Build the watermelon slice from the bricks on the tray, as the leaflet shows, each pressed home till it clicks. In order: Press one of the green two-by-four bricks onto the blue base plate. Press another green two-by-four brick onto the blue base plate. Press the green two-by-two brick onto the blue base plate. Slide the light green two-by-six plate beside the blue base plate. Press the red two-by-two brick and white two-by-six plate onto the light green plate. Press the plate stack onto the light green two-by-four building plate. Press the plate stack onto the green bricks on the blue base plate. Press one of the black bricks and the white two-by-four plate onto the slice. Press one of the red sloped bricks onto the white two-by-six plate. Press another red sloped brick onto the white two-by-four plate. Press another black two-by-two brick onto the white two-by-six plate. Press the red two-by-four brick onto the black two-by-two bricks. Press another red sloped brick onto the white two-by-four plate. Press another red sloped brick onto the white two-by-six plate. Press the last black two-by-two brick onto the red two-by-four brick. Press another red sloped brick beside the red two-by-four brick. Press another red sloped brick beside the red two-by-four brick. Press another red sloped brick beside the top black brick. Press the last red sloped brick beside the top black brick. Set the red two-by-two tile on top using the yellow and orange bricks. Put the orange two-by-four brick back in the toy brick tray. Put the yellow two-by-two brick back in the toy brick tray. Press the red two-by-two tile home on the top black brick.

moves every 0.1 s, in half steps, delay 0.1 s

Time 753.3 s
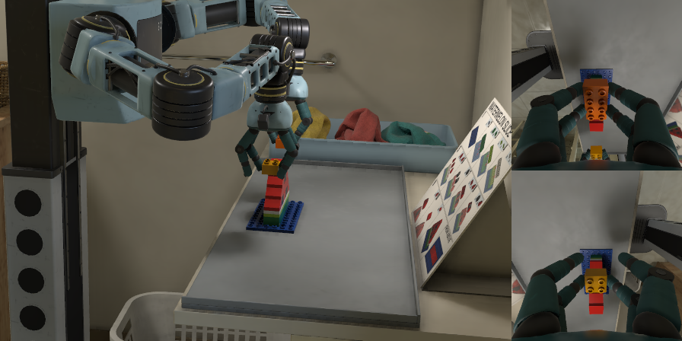C515 R507604644502600507401501515046t519475631i519537631m481519631r481478631e470562573 L515602701498599485599500483025t519519630i519478630m481479631r481520630e496539780

L518552590500494500500
L520558588500494500500
L518562588500494500500
L516562587502494500500
L516560587502494500500
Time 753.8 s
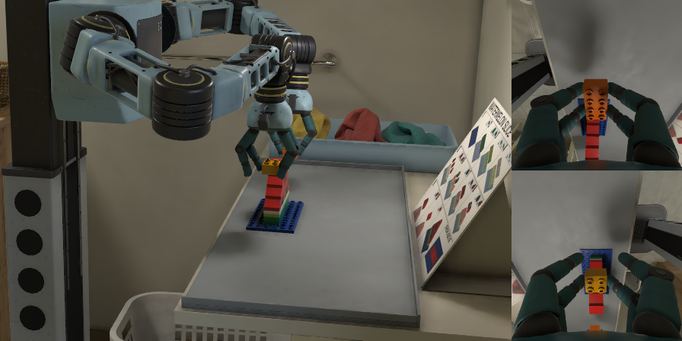C515 R507604644502600507401501515046t519475631i519537631m481519631r481478631e470562573 L519614720498599484599500487025t519519630i519478630m481479631r481520630e486545793

L513560585502494500500
L513562581500494498500
L512564577
L510558563
L506548548
